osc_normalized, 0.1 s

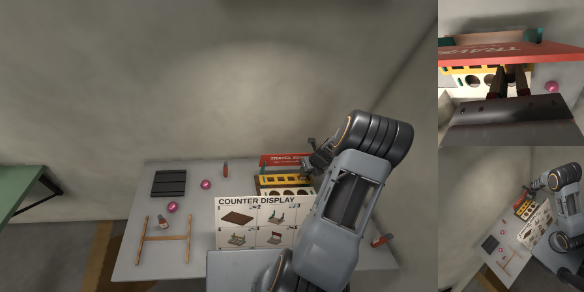R 498 -237 928, 24 3 -97, 12 -99 0, 18. Base. Camera 20 164 1620, 68 -2 -73, -3 -100 0

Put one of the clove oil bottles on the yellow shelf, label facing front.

[0.000, -0.003, -0.014, 0.000, 0.000, 0.000, 0.99, 0.000, 0.000, 0.000]
